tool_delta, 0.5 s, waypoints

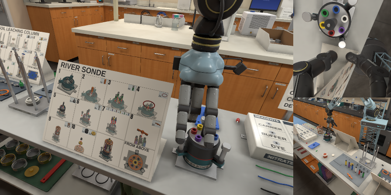R 136 270 385, 0 100 0, -15 0 -99, 17, tips 0 -22 174, 30 120 161, 0 18 176, -30 119 162. Base. Camera 480, 3 51 86, 100 -6 0

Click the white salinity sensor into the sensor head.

R529425460500500500507t500498501i500504496m500506503r500504497 B500500500
